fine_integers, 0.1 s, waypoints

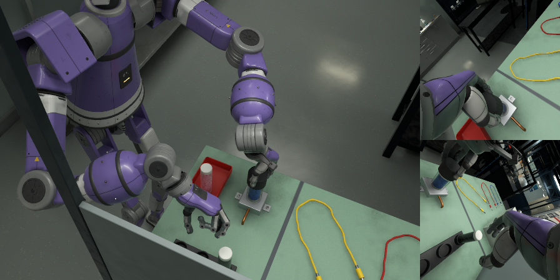R 497 -229 213, 21 -35 -91, 86 51 0, 53, tips 15 12 124, 24 81 126, 6 81 125, -10 40 66. L 513 29 148, -4 -25 -97, -17 -95 26, 50, tips 16 -14 124, 21 -78 125, 4 -82 125, -13 -76 122. Base. Camera 771 -612 1137, -36 53 -77, 82 58 1
49713,-22874,21326,13629,24033,-2827,5350,1500,1243,12430,2408,8109,12563,640,8076,12524,-997,4016,6594,51333,2868,14756,28726,-2476,-277,5045,1627,-1444,12439,2125,-7773,12523,404,-8206,12514,-1276,-7578,12166,0,0,0

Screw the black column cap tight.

49685,-22938,21279,13630,24032,-2826,5426,1529,1198,12423,2411,8104,12566,643,8047,12526,-997,4016,6603,51206,2826,14780,28671,-2964,-340,3545,1733,-4442,11673,2037,-5991,12158,421,-6994,12281,-1178,-7120,12075,16,31,-2
